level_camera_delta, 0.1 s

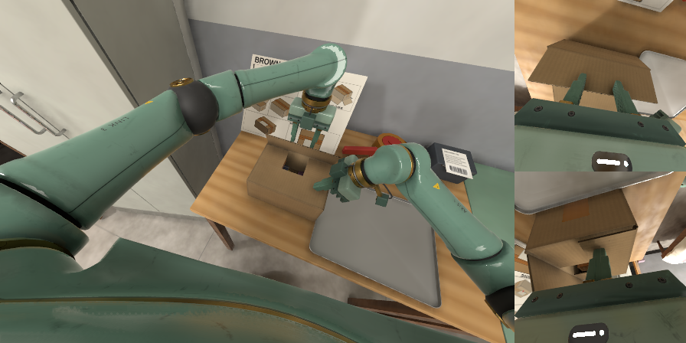R 182 462 256, -48 85 22, -42 0 -91, 0. L 140 401 380, -3 100 -7, 91 0 -42, 50. Base. Camera 583, 0 83 56, 100 0 0

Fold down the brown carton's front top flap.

R500502499499500500501 L489525478486501507500 B500500500
